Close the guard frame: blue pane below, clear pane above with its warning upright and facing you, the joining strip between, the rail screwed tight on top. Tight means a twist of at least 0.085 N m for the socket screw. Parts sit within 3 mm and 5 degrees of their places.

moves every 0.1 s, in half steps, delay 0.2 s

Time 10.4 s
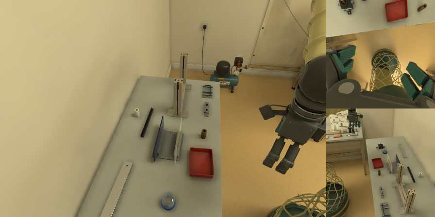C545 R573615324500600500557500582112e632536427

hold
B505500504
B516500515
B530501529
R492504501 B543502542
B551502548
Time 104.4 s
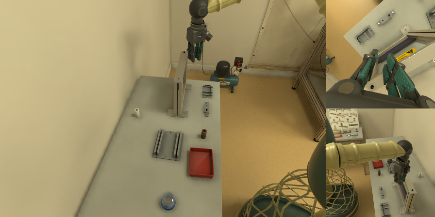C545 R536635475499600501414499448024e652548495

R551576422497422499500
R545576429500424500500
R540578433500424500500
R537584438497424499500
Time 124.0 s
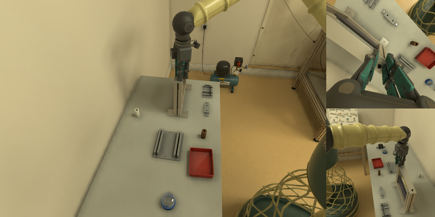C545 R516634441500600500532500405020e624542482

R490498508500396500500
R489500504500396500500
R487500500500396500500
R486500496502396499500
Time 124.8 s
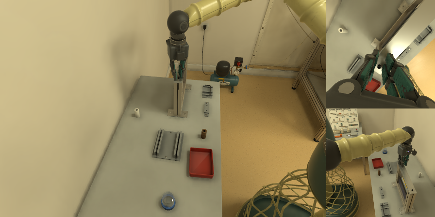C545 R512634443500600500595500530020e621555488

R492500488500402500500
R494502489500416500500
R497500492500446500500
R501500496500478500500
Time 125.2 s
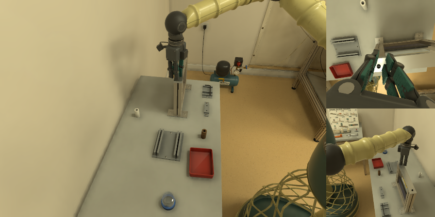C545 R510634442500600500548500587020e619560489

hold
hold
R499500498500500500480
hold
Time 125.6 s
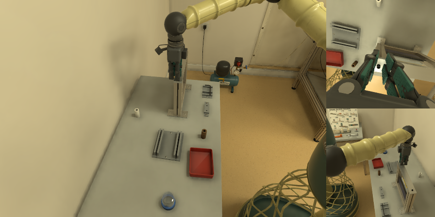C545 R509635441500600500526500597020e618562489

hold
R500498500
hold
R501498502502522499500
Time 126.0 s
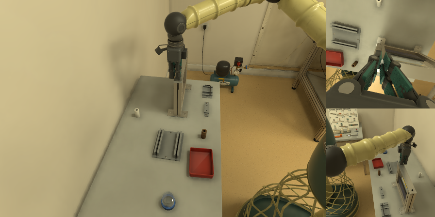C545 R509635441500600500525500597008e618562489

R504498505502554499500
R505500509500578500500
R508500510500594500500
R510500509500602500500
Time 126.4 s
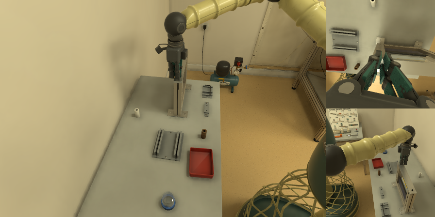C545 R510635441501600500543500590008e618560489

R511498507502604499500
R513498506502604499500
R513498502502604499500
R513498500500606500500
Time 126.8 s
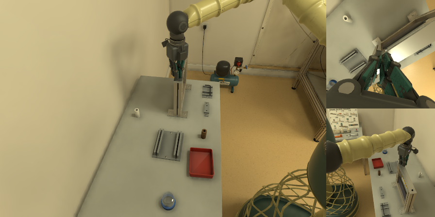C545 R512635443500600500592500538008e621556488

R512498498500606500500
R511498496500606500500
R509498495500604500500
R507498491500604500500
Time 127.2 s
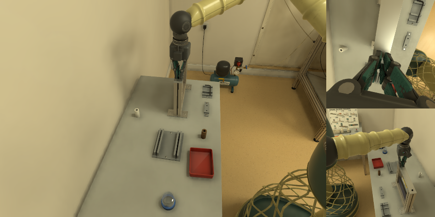C545 R515635443500600500593500462008e624550486

R505498490500604500500
R504498488500606500500
R502498487500606500500
R500498487500604500500
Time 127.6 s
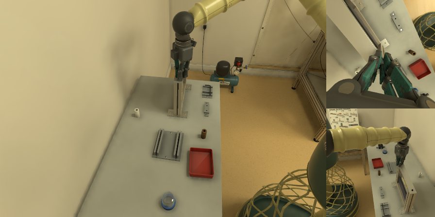C545 R517635441500600500540500408008e624543483

R496498489500604500500
R493498487500608500500
R492498488500612500500
R488498491502614499500
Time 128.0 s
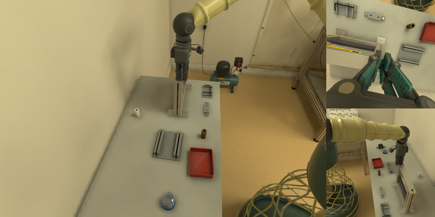C545 R517635438500600500464500407008e623535476

R487498494502614499500
R486498496502614499500
R485498499503614501500
R484496503503616501500
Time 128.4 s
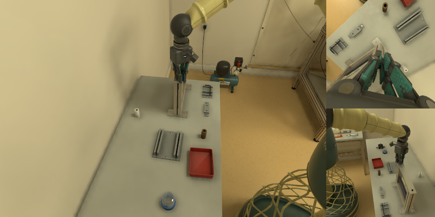C545 R514635436500600500407500465008e619525466

R486496507503612501500
R488496508502596499500
R493498509502572499514
R496498506504538501511
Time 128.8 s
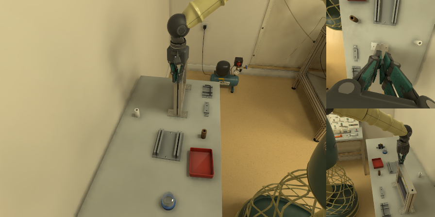C545 R511635436500600499411500546008e614516453

R499498503504512501500
hold
R501500497500490500500
R505500496500462500500
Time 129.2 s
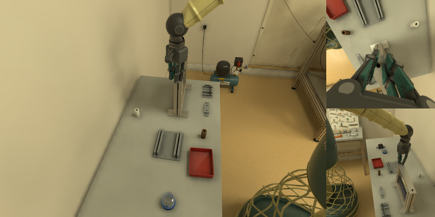C545 R510634438500600500432499573019e612513447

R509500497500432500500
R511500496500408500500
R513500495500392500500
R514498497500386500500e521540560
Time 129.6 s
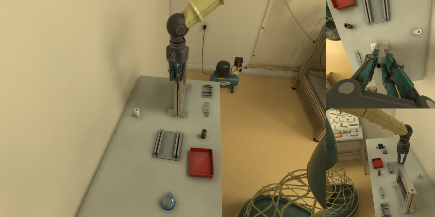C545 R511635437500600501415499553019e614515451

R515498499499386498500
R513498502500386500500
R512502504500388500500
R510502509500388500500
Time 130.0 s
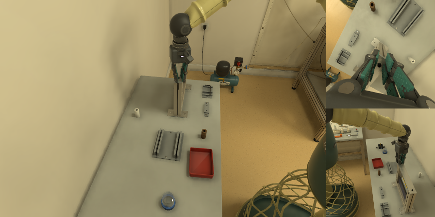C545 R514634436500600500404500473019e618524465

R506502511500390500500
R506500511500392500500
R506500511499392498500
R501500510500394500500
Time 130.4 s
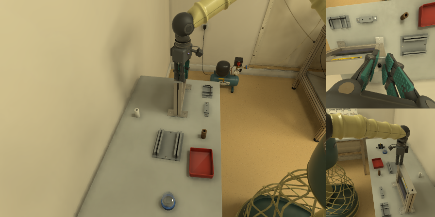C545 R516634438499600500455500411019e622534476

R498502511500396500500
R497500510500396500500
R493500509500396500500
R491500510500396500500
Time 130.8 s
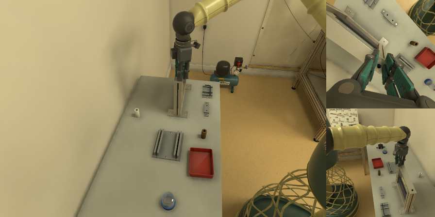C545 R517635441500600500532500405019e624543483

R487500507502396499500
R487502505500396500500
R486502503500396500500
R485500501500396500500
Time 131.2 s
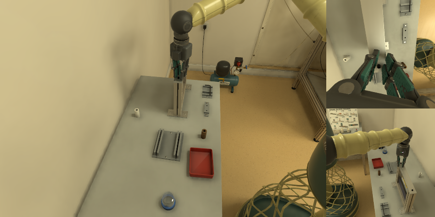C545 R515635443500600500589500454019e624550487

R487498498500396500500
R487498494500396500500
R490498491500396500500
R492498488500396500500
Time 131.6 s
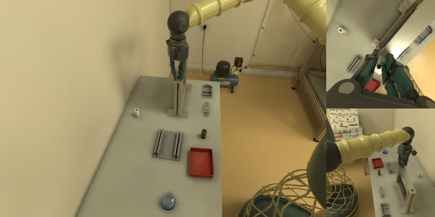C545 R512635443500600500595500530019e621556488

R492500488500406500500
R494500489500420500500
R497500492500448500500
hold
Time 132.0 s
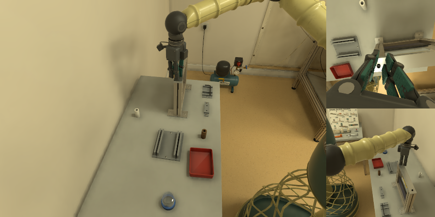C545 R510634442500600500550500587019e619561489

hold
hold
R499500498500500500481
hold
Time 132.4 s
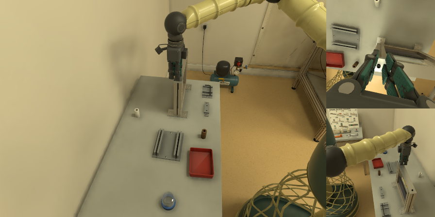C545 R509635441501600500529500596019e618562489

hold
hold
R501500502500512500500
R501500504500540500500
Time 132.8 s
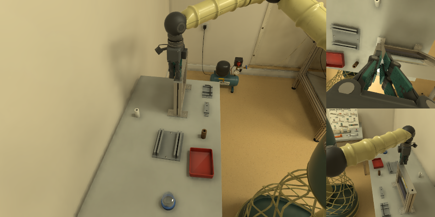C545 R509635441501600500529500596008e618562489

R505500507502568499500
R507502508502588499500
R509502507502600499500
R511500507500604500500
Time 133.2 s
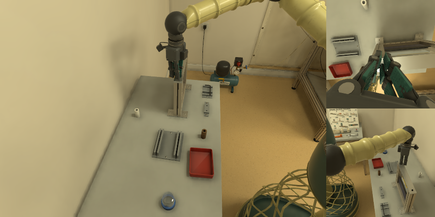C545 R510635442500600500561500579008e619560489

R512500504500604500500
R513500502502604499500
R513500500502604499500
R513500495500604500500
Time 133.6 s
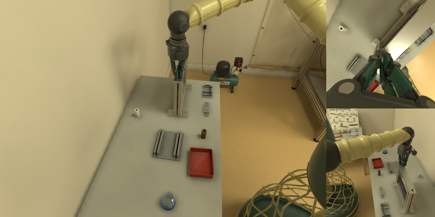C545 R513635443500600499599500514008e622556488

R513500493500606500500
R512500492499606498500
R509500490499604498500
R509500488500604500500
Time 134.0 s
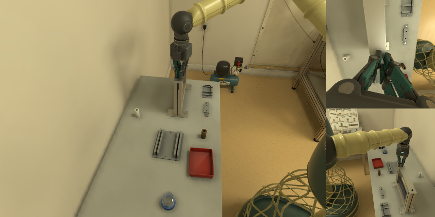C545 R515635443499600500580500440008e624549486

R506500487500604500500
R502500487500604500500
R500500487499604498500
R497500486500604500500
